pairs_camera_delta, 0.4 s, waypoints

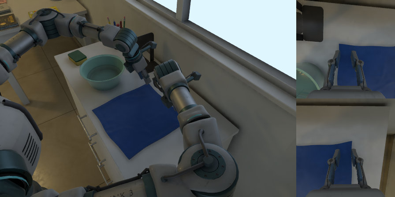R 120 44 777, 29 52 80, 58 57 -58, 32. L -14 -88 909, 30 52 80, 57 57 -59, 32. Camera 1499, -2 -70 -71

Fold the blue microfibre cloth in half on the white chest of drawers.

R: position x=+6 y=+4 z=+9 rotation rx=+0.4 ry=+0.1 rz=-0.2 | L: position x=+6 y=+3 z=+9 rotation rx=+0.1 ry=+0.4 rz=-0.4
